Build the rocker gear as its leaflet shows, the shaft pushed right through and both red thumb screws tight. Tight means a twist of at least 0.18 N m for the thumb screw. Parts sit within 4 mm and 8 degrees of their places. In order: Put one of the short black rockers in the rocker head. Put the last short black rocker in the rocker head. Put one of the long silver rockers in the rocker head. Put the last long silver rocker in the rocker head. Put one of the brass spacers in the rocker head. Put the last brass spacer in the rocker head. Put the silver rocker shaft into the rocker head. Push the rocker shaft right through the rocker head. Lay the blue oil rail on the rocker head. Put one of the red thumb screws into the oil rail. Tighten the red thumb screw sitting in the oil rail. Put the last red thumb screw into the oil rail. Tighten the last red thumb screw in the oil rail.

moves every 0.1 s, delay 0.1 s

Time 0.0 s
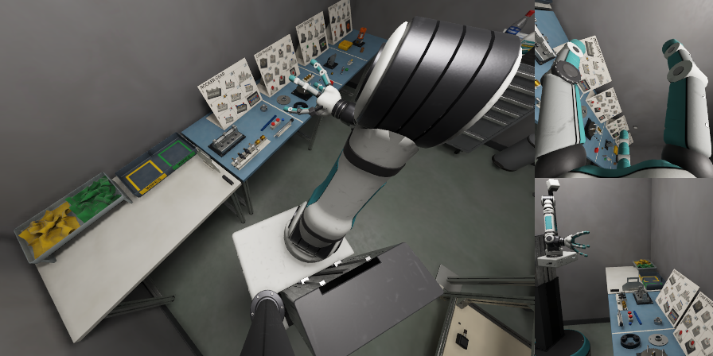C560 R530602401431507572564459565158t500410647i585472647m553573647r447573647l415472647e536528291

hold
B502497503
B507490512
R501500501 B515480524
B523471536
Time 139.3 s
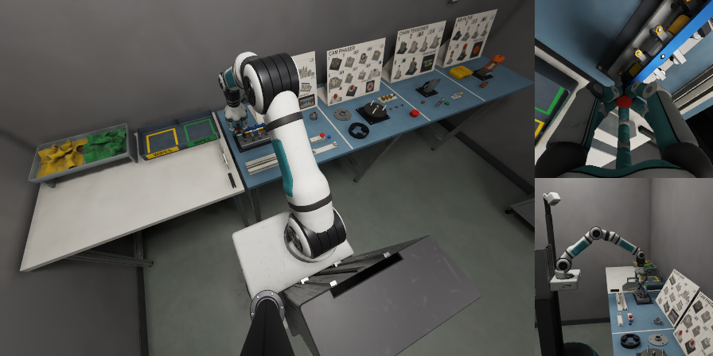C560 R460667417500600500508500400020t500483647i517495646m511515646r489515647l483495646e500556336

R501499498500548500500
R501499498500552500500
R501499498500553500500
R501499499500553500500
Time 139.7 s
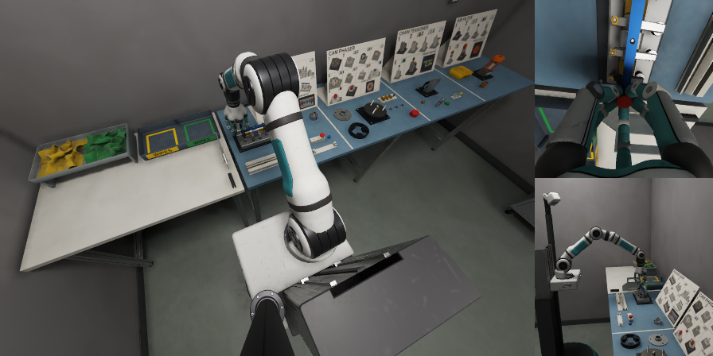C560 R460667417500600500443500418020t500483647i517495646m511515646r489515647l483495646e500556336

R501499499500553500500
R501499499500553500500
R501499499500553501500
R501499499500553501500
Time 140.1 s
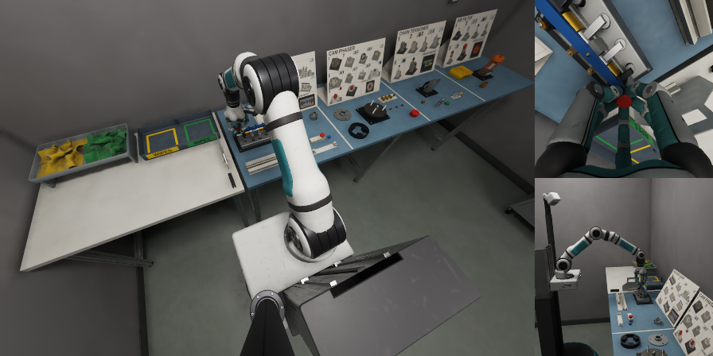C560 R460667417500600501404501473020t500483647i517495646m511515646r489515647l483495646e500556336

R501499499500553500500
R501499499500552500500
R501499499500552501500
R501499499500553501500
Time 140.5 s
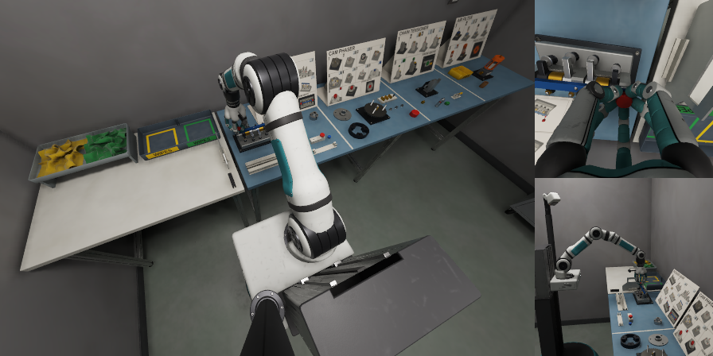C560 R460667417501600500413500549020t500483647i517495646m511515646r489515647l483495646e500556336

R501499500500553501500
R501499500500552500500
R501499500500552500500
R501499500500553501500
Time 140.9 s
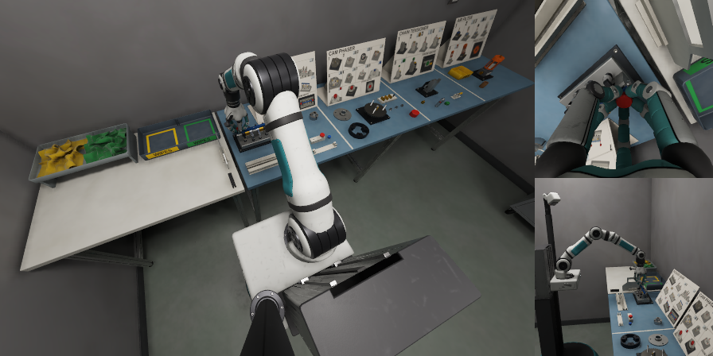C560 R460667417500600500473500596020t500483647i517495646m511515646r489515647l483495646e500556336

R502499500500553501500
R502499500500553501500
R502499500500553500500
R502499499500552500500
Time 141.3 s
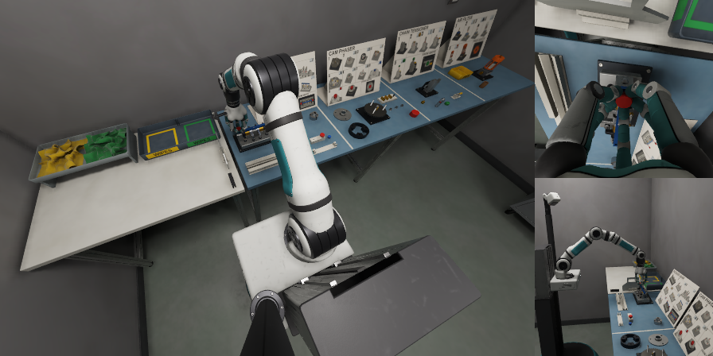C560 R460667417500600500549500587020t500483647i517495646m511515646r489515647l483495646e500556336

R502499499500552500500
R502499499501553500500
R502499499501553500500
R502499499500552500500i480507487m486483488l520509486
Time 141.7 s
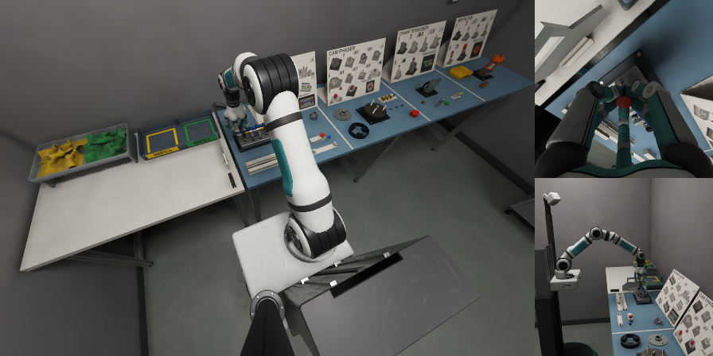C560 R460667417500600500598500518020t500483647i517495646m511515646r489515647l483495646e500556336

R502499499500552501500
R502500499500553500500t500514492i481507489m488485489r512481487l519508488
R502500499500546500500t500507497i491503496m494493496r506491495l509504495
R502500499500535500500t500499500i500501500m500500499r500499500l500499500
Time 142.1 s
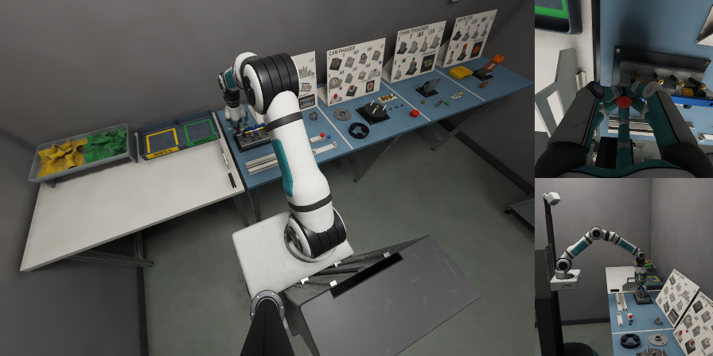C560 R460667418500600500587500451020t500483647i517494646m511515646r489515647l483495646e500556336

R502500499500521500500i501500500m500501500r499500500
R502500499r499500500l499500500
R502500499500502500500t500500499i500500499m500501499r500501499
Rt500499499i501500499m501502499r499502499l499500499
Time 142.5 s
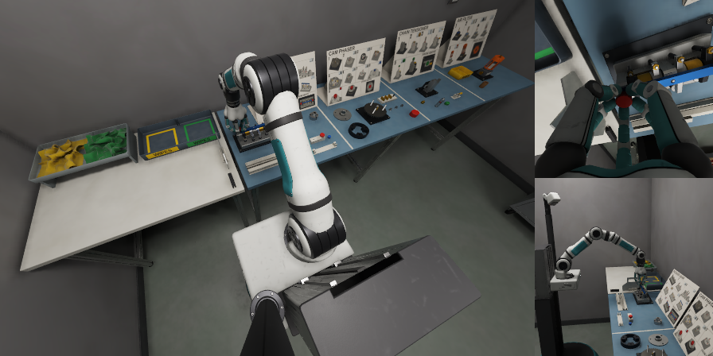C560 R460667418500600500566500425024t500481647i519493647m512516646r488516647l481494647e500556336

Rt500494499i505499499m503505499r497505499l495499499
Rt500492500i508498500m504505501r496505500l493498500
Rt500494500i506499500m502504501r497503500
R501499499500495500500t500498500i503499501m501501501l498499501
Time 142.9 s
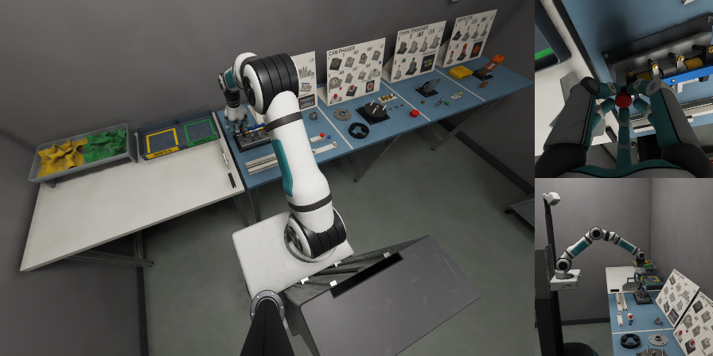C560 R460667417500600500565500424035t500474646i524492646m515520646r485521646l476493646e500556336

R501499499500476500500t500501500
R501499499500458500500i499500500
R501498500500449500500
R501498500500447500500
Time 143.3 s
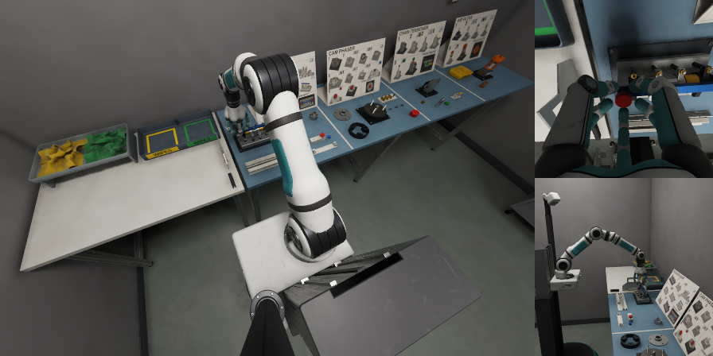C560 R460667417500600500586500450036t500474646i525492647m516521646r484521646l475492647e500556336

R501499500500447500500
R501499499500447500500
R501499499500447500500
R501499499500447500500
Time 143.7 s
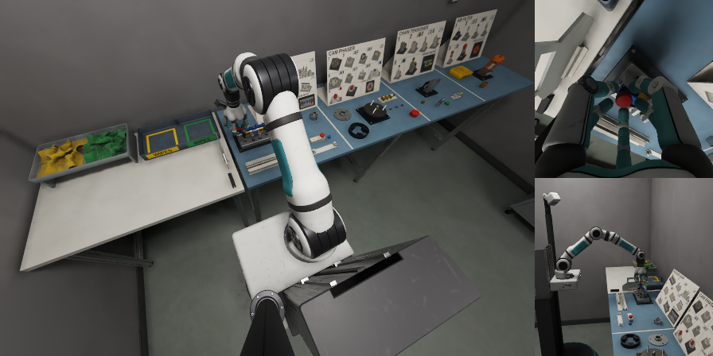C560 R460667417500600500597500526036t500474646i525492646m516521646r484521646l475492647e500556336

R501499500500447500500
R501499500500447500500
R502499500500447500500
R502499499500447500500
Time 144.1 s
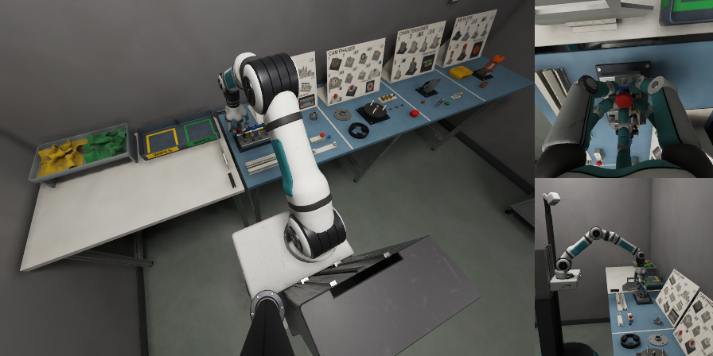C560 R460667417500600501549499587036t500474646i525492646m516521646r484521646l475492647e500556336

R501499499500447500500
R501499499500447500500
R501499500500447499500
R501499500500447499500
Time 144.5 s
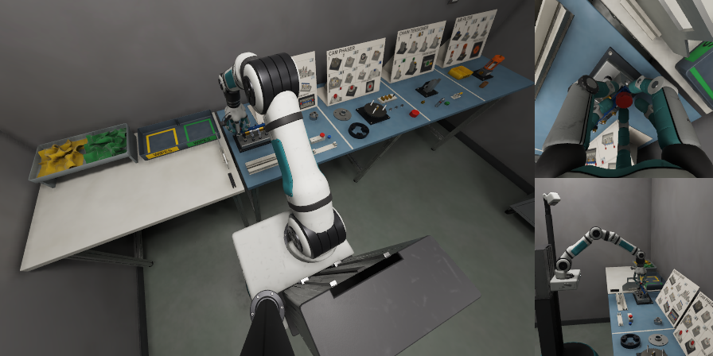C560 R460667417500600500464499593036t500474646i525492646m516521646r484521646l475492647e500556336

R501499499500447500500
R501499499500447500500
R502499499500447500500
R501499500500447499500
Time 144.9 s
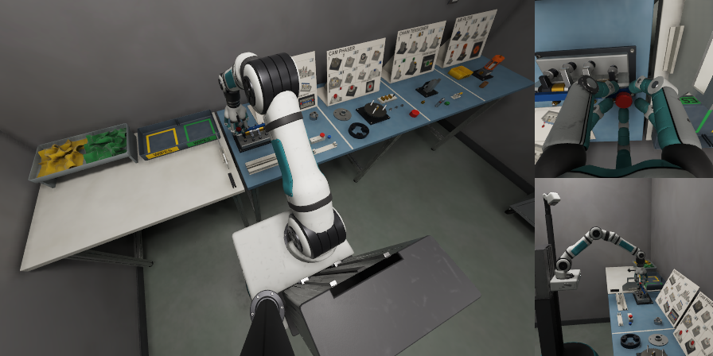C560 R460667417500600501412500548036t500474646i525492646m516521646r484521646l475492647e500556336

R501499500500447499500
R501499499500447500500
R502499499500447500500
R502499499500447500500
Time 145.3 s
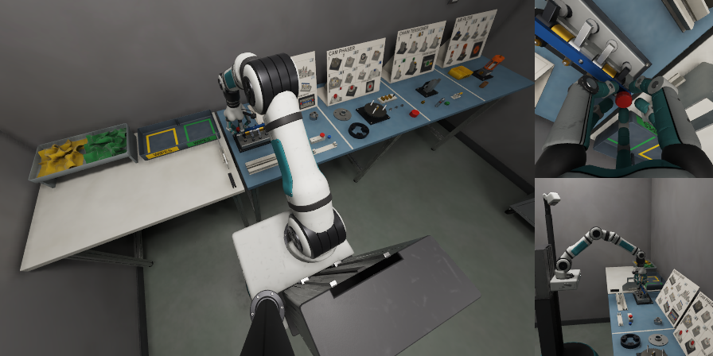C560 R460667417500600500404500472036t500474646i525492646m516521646r484521646l475492647e500556336

R501499500500446500500
R501499500500447500500
R501499499500447500500t500501500m499499500l502500500
R501499499500447500500t500505500i496502500m497497500r503497500l505501500
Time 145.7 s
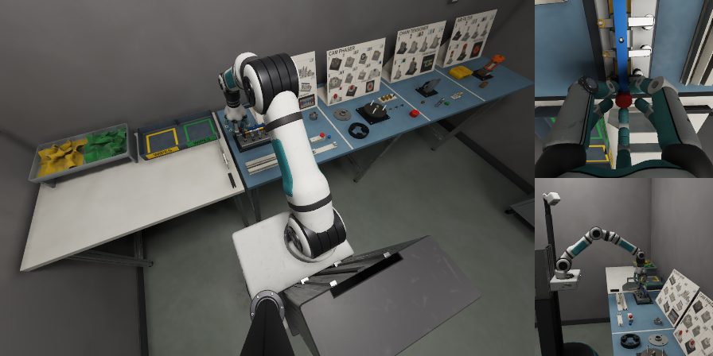C560 R460667418500600500453500412036t500474646i525492646m516521646r484521646l475492647e500556336

R501499499500451500500m497496500l505502500
R501499500500468500500t500505500i496501500m497496500r503497500l505502500
R501499500500489500500t500505500i495501500m497496500r502496500l505502500
R502499499500508500500t500505500i495501500m497496500r502496500l505502500
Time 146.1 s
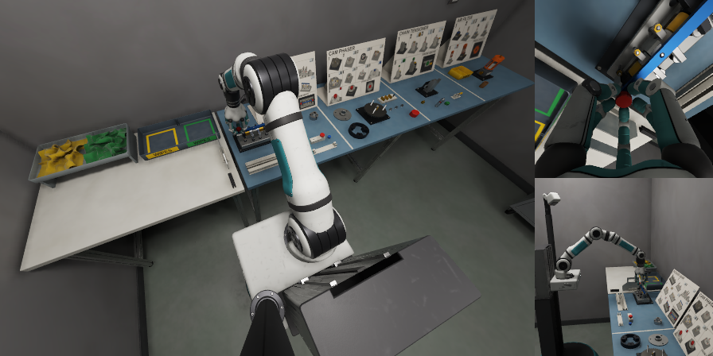C560 R460667417500600500517500402028t500479647i521493647m513517647r487519646l480493647e500557336

R502499499500522500500t500500499i495502500m498498500r502496500l503501500
R502499499500536500500t500499499i500500499m500500499r503496500l501500499
R501500499500547500500t500505498i495502497m496496497r503497498l507502497
R501500499500552500500t500512495i487505493m491489493r507491493l516504492
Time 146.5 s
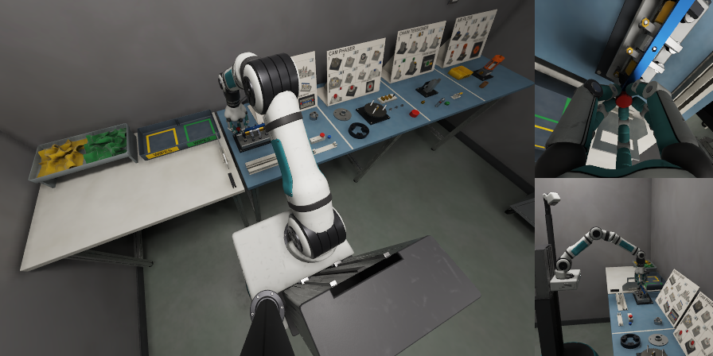C560 R460667417500600500479500402024t500479647i519493647m512516647r489515647l481495648e500557336

R501500499500552500500t500517492i480507488m487483488r511484488l523506486
R502499499500552500500t500518491i478508487m486481487r512482487l525506485
R501499499501553500500m487482487r511482487
R501499499501553500500l525504485
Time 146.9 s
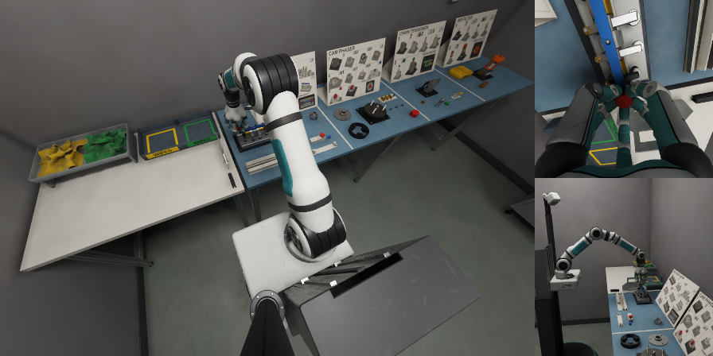C560 R460667417500600500422500437020t500482647i517494646m510514646r490515646l482496647e500557336

R501499499500553501500
R501499499500553501500
R502499499500552501500
R501499499500552501500
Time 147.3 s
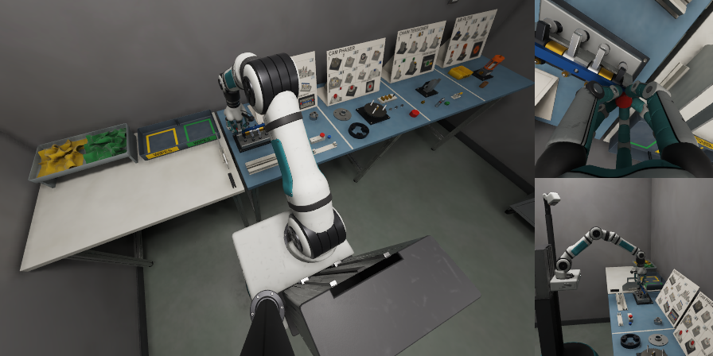C560 R460667417500600500401500511020t500482647i517494646m510514646r490515646l482496647e500556336

R501499499500553500500
R501499499500553500500r511481487l525503485
R502499499500552501500
R502499499500552501500
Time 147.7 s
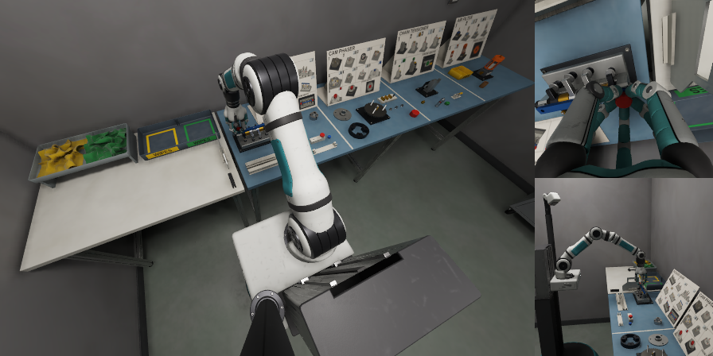C560 R460667417501600500437500578020t500482647i517495646m510514646r490515646l482496647e500556336

R502499499500553500500
R502499499500553500500
R502499499500553501500i479506487r510480487
R502499499501553501500
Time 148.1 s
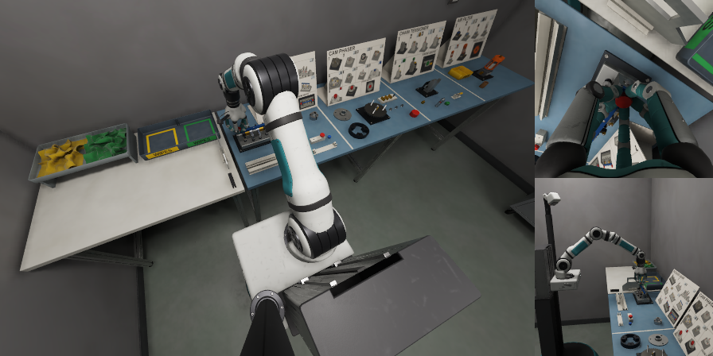C560 R460667417500600500510500599020t500482647i517495646m510514646r490515646l482496647e500557336

R502499499501552500500
R502499499500552500500
R502499499500553500500t500517490l526502484
R502499499500553500500
